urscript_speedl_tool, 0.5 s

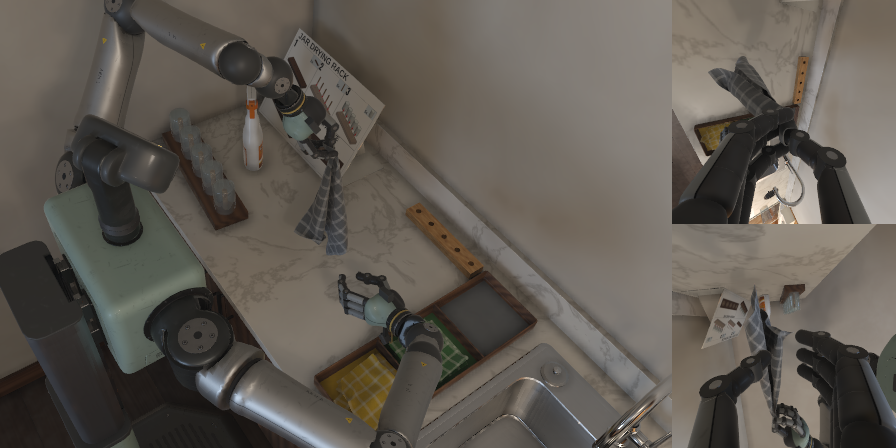R 131 1210 849, -58 25 77, -80 -1 -60, 28, tips 0 -24 145, 23 22 147, 0 22 146, -23 22 147. L 54 965 1027, 49 86 15, 70 -49 51, 0, tips 0 5 146, 23 1 146, 0 -11 149, -23 1 146. Base. Camera 2320, 6 76 64, 100 -8 0

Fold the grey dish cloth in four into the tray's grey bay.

speedl(in_tool([0.000, 0.000, 0.000, 0.00, 0.00, 0.00]), a=5) # right
rq_move(198) # right
set_thumb([0.000, 0.000, 0.000]) # right
set_index([0.000, 0.000, 0.000]) # right
set_middle([0.000, 0.000, 0.000]) # right
set_ring([0.000, 0.000, 0.000]) # right
speedl(in_tool([0.000, 0.000, 0.000, 0.00, 0.00, 0.00]), a=5) # left
rq_move(255) # left
set_thumb([0.000, 0.000, 0.000]) # left
set_index([0.000, 0.000, 0.000]) # left
set_middle([0.000, 0.000, 0.000]) # left
set_ring([0.000, 0.000, 0.000]) # left
set_base([0.000, 0.000, 0.000])
